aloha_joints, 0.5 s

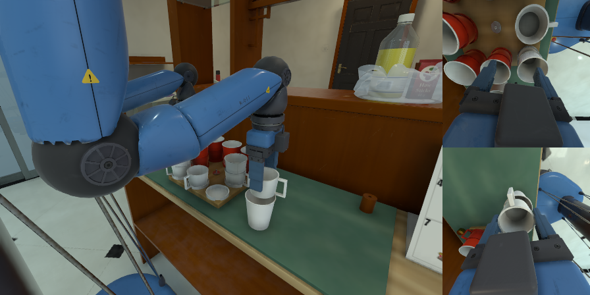R joints 4 -11 118 -1 -107 78, 362 -241 147, 0 -1 -100, -99 -13 0, 70. L joints -24 0 106 0 -106 -80, 399 72 141, 0 0 -100, -97 24 0, 82. Torso joints 711. Base. Camera -3 -444 393, 68 63 -38, 67 -74 -2
[-0.422, -0.006, 1.858, -0.001, -1.854, -1.389, 0.87, 0.077, -0.189, 2.059, -0.014, -1.868, 1.358, 0.74, 0.711, 0.000, 0.000, 0.000]

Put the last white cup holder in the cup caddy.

[-0.095, 0.068, 1.772, 0.001, -1.837, -0.927, 0.98, -0.332, -0.148, 2.017, -0.005, -1.869, 2.507, 0.69, 0.711, 0.000, 0.000, 0.000]
